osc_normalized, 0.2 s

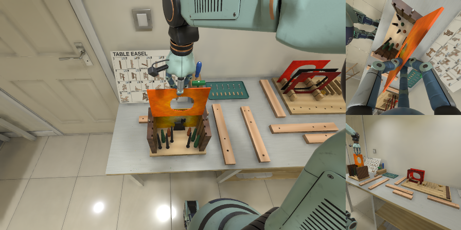R 397 209 356, -2 1 -100, 100 9 -2, 0, tips 0 -10 147, 5 4 145, -5 4 146. Base. Camera 40 213 742, 54 3 -84, 5 -100 0

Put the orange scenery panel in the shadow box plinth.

[0.000, 0.000, -0.025, 0.000, 0.000, 0.000, 0.86, 0.000, 0.000, 0.000, 0.000, 0.000, 0.000, 0.000, 0.000, 0.000, 0.000, 0.000, 0.000]
